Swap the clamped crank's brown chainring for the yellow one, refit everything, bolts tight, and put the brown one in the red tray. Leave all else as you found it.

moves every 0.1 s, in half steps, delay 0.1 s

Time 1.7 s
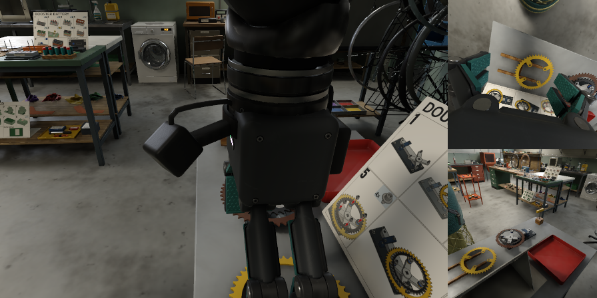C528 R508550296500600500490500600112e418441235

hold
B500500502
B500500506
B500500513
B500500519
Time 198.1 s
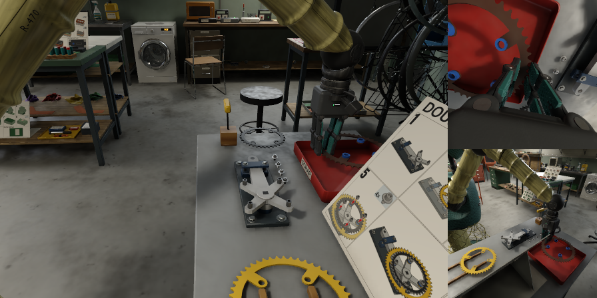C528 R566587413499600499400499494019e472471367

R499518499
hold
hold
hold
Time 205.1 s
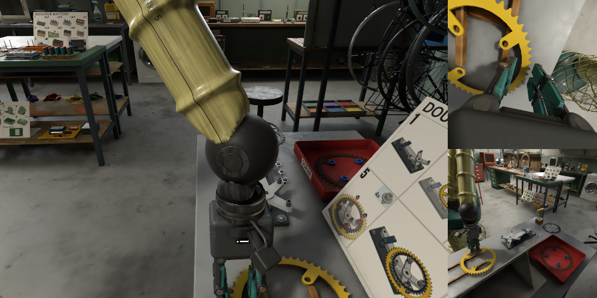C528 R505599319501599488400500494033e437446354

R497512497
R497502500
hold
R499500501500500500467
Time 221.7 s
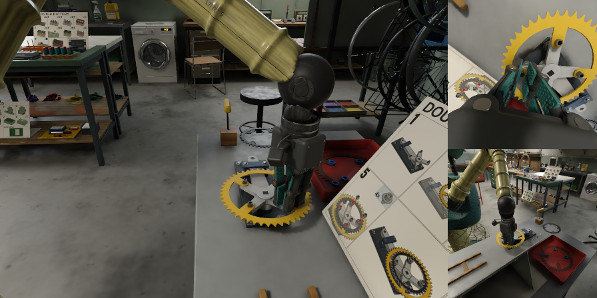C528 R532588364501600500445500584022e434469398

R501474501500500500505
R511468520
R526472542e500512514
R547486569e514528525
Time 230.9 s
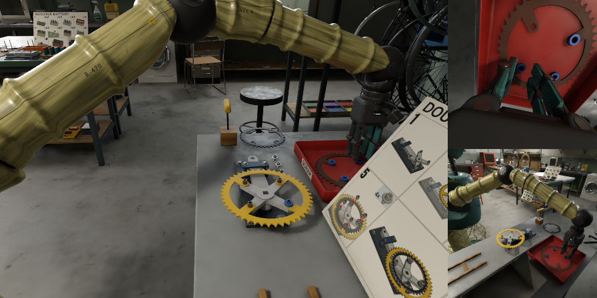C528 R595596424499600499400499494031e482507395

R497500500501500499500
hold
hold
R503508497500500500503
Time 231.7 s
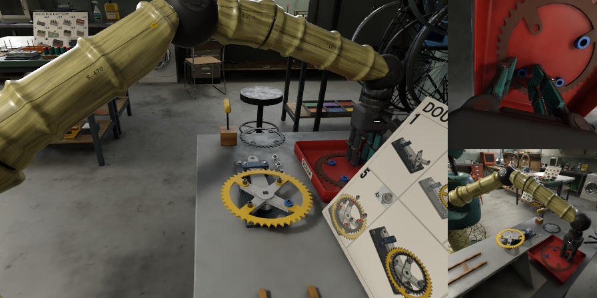C528 R596600423500600500400500494028e483508395

R497498500500500500483
hold
hold
hold
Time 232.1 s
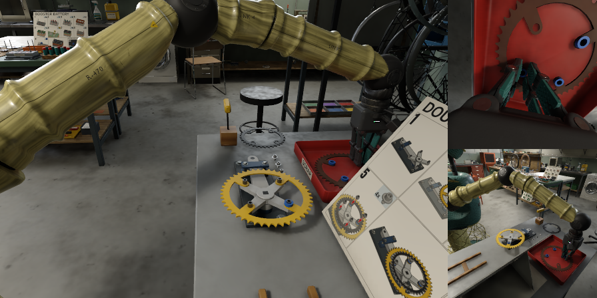C528 R595599423500600500400500494014e483508395

hold
R499500499500500500497
R499500499500500500497
R499500501500500500497
R499500501500500500497
R499500501500500500497
R500496500500500500497
R499474499
R496446499
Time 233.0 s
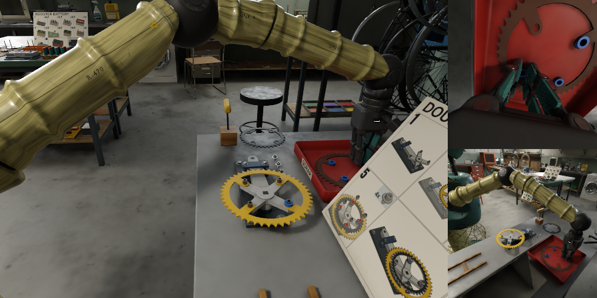C528 R595599423500600500400500494013e483508395

R483416492e474454495
R466406481e458434495
R433436460e433416496
R405476440e417408499
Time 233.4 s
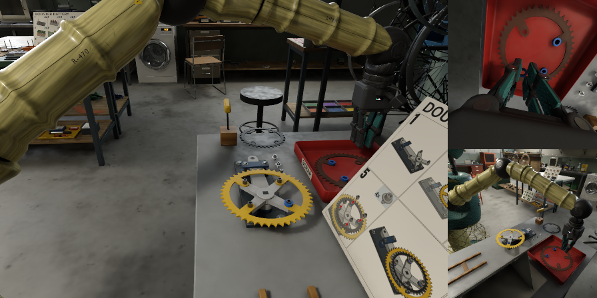C528 R588582419500600500400500494013e474493393

R392496433e409410498
R390498432e412418495
R390500432e416428491
R390498432e419434485
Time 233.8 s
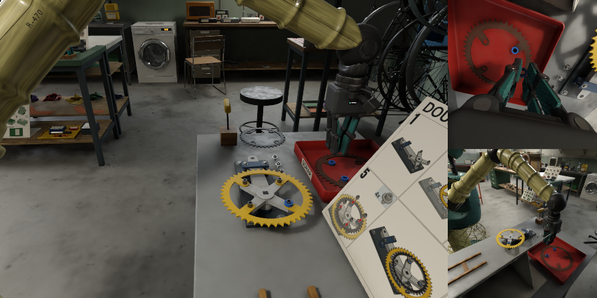C528 R564581404501600501400501494013e455474391

R390498432e419440482
R390500432e421446481
R395500436e426450481
R406502441e435458481
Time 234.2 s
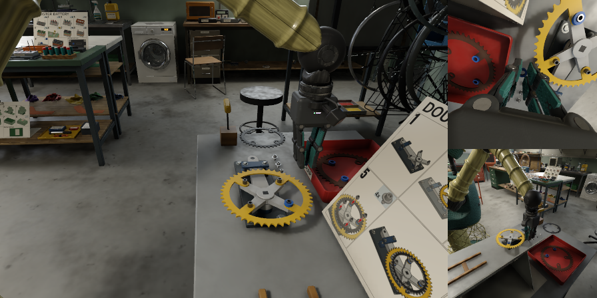C528 R541581389501600501400501494013e437462387

R433514460e462476488
R462524476e486492497
R486518492
R496506499
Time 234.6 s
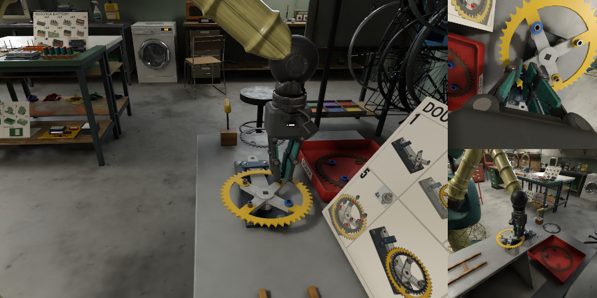C528 R531585383500600500400500494013e432458385

hold
hold
hold
R500502500
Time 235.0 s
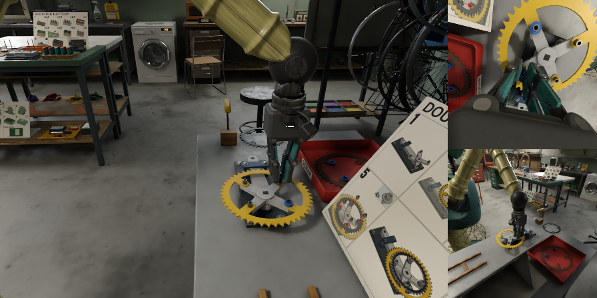C528 R531585383500600500400500494013e432458385

R500502500
R499506501
R499508501
R500508500
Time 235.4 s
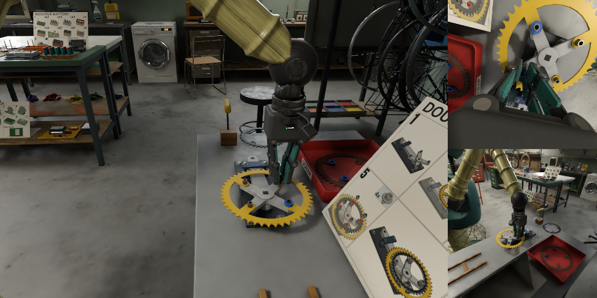C528 R531586383500600500400500494013e433459385

R500508500
R500510500
R500508500
R500500500
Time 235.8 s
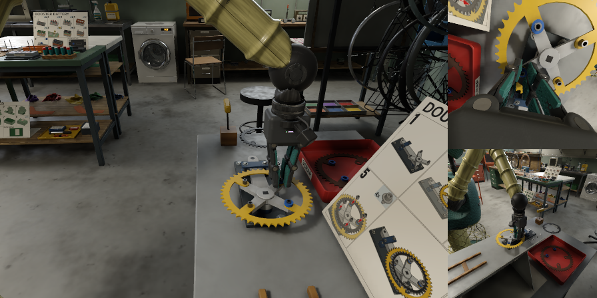C528 R531588383500600500400500494014e434459385

hold
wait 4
R497500500500500500511
hold
hold
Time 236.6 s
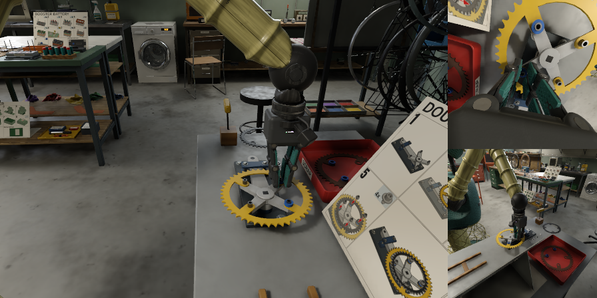C528 R531588383500600500400500494020e434459385

R500498500
hold
R500490500
R500478500500500500506
R513470513
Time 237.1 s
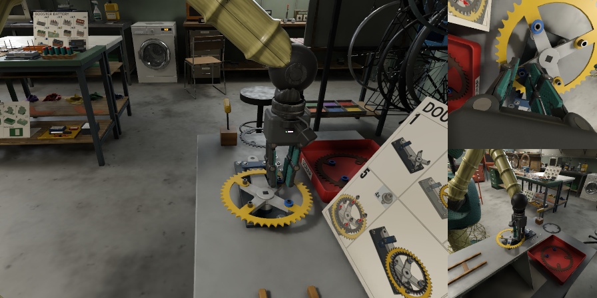C528 R531587383500600500400500494025e434459385

R534472531
R561484555e533528524
R586496573e553548535
R598500585e567558535
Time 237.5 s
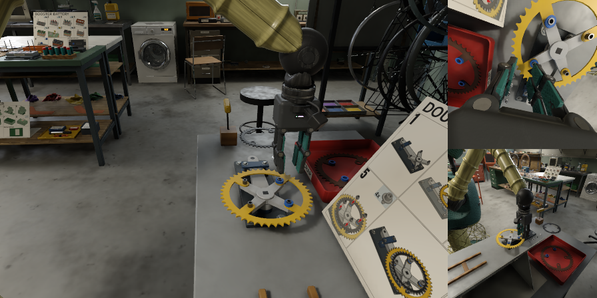C528 R541581392500600500400500494031e440464389

R601500588e571562530
R601498588e574564528
R601500591e578572523
R588522581e575574521
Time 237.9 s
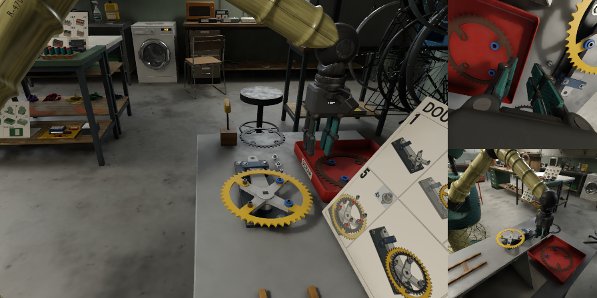C528 R563581411499600499400499494031e456479395

R567558560e565574519
R540572536e545558517
R514564514e523534511
R500538503e507514504
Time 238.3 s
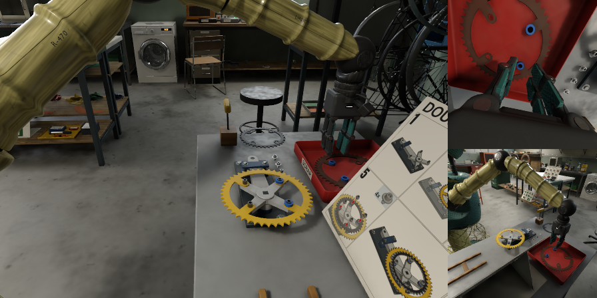C528 R576593422499600499400499494031e467492399

R496516499
hold
hold
R499510499501500499503
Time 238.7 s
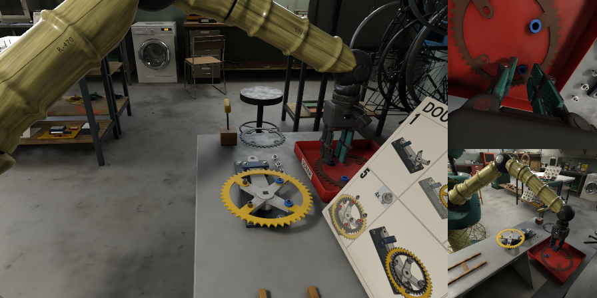C528 R576597422500600500400500494031e467493399

R499520496
R500516497500500500495
hold
hold
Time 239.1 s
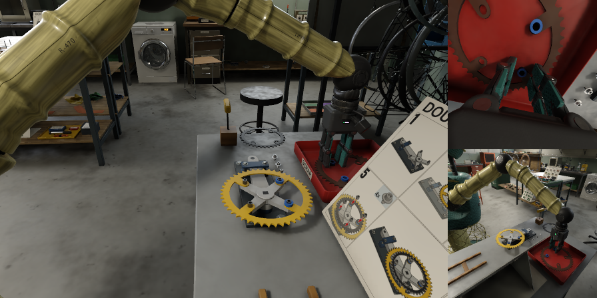C528 R576600422500600500400500494028e468494399

R497498500500500500483
R499498499
hold
hold
